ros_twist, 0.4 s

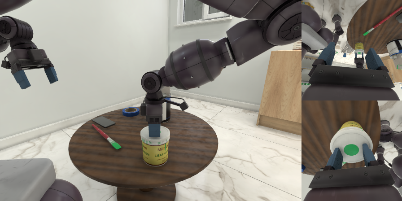R 437 -322 548, 0 0 -100, -100 9 0, 55. L 469 63 725, -14 -31 -94, 91 -43 0, 84. Camera -69 -290 816, 95 -4 -30, -4 -100 -2

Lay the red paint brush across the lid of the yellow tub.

right_twist: {linear: {x: 0.019, y: 0.030, z: 0.078}, angular: {x: 0.00, y: 0.00, z: -0.11}}
right_gripper: {position: 0.059}
left_twist: {linear: {x: 0.000, y: 0.000, z: 0.000}, angular: {x: 0.00, y: 0.00, z: 0.00}}
left_gripper: {position: 0.084}
